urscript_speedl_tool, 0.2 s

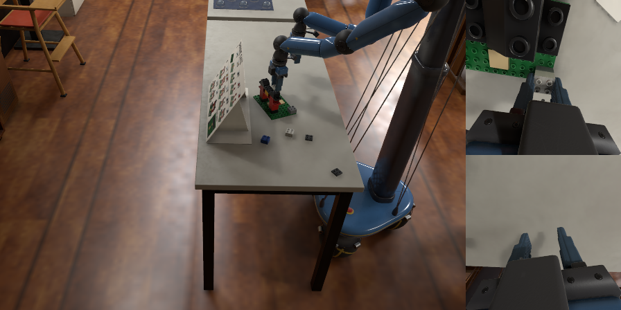R 351 1105 1941, 0 100 0, -26 0 96, 46. L 250 1158 1761, 0 100 0, -40 0 92, 30. Base. Camera 1203, 2 67 74, 100 -4 0

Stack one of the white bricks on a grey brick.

speedl(in_tool([0.000, 0.000, 0.000, 0.00, 0.00, 0.00]), a=5) # right
rq_move(129) # right
speedl(in_tool([-0.001, -0.004, -0.005, 0.00, -0.01, 0.00]), a=5) # left
rq_move(129) # left
set_base([0.000, 0.000, 0.00])
